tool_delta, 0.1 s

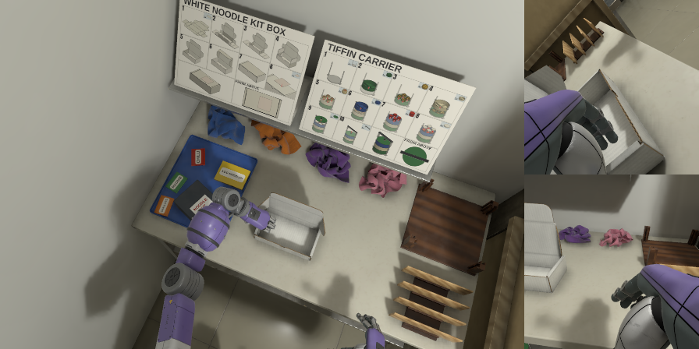R 268 1372 54, -43 86 27, 53 0 85, 96, tips 15 -10 124, 21 103 125, 4 104 125, -12 104 122. L -19 1460 422, 6 99 13, -91 0 41, 42, tips 15 -19 124, 21 -75 125, 4 -75 125, -12 -76 122. Base. Camera 2332, 0 92 39, 100 1 0

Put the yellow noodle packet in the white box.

R500500500t500501500i500500500m500500500r500500500 L511503464499506486500t500500500i500500500m500500500r500500500 B500500500
